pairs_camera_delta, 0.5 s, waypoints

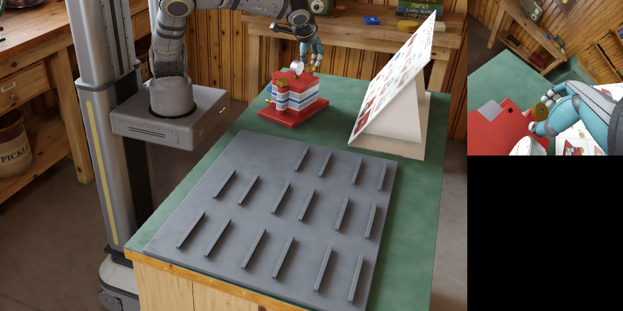R 225 -269 1375, 0 84 55, 65 -42 64, 44, tips 13 11 104, 18 68 106, 3 67 105. Base. Camera 657, -1 -84 -55

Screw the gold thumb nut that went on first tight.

position x=+0 y=+1 z=+1 rotation rx=+0.2 ry=+43.4 rz=+28.3 grip=+1 thumb thumb_x=+0 thumb_y=+0 thumb_z=+0 middle middle_x=+0 middle_y=+0 middle_z=+0
